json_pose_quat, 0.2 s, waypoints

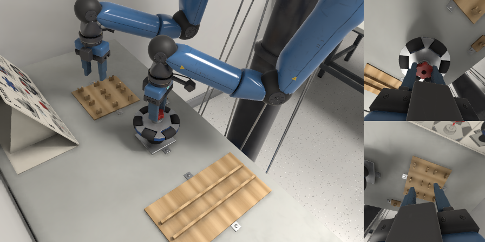R 431 -319 140, 0 0 -100, 50 -86 0, 46. L 360 -71 127, 1 0 -100, -89 -45 -1, 38. Base. Camera 794 453 796, -51 -48 -71, -76 64 11
{"right": {"position": [0.431, -0.319, 0.140], "rotation": [0.001, -0.966, -0.260, 0.001], "gripper": 0.046}, "left": {"position": [0.360, -0.071, 0.127], "rotation": [0.003, -0.851, 0.525, -0.004], "gripper": 0.038}, "base": [0.000, 0.000, 0.000]}

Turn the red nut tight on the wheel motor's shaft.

{"right": {"position": [0.430, -0.318, 0.141], "rotation": [0.000, -0.966, -0.260, 0.001]}, "left": {"position": [0.359, -0.067, 0.127], "rotation": [0.009, -0.705, 0.709, 0.001], "gripper": 0.032}}
